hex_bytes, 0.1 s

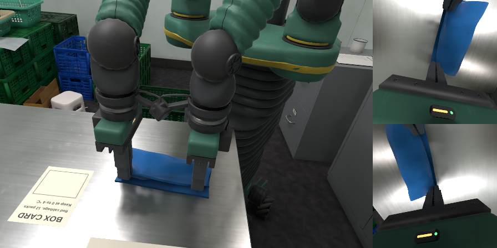R -96 379 398, 0 100 5, -15 5 -99, 2. L 53 379 379, 0 100 4, 15 -4 99, 2. Camera 407, 4 54 84, 100 -8 0

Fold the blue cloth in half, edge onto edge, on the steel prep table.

80A80A7F7800800800C758007FF800800800800C7C
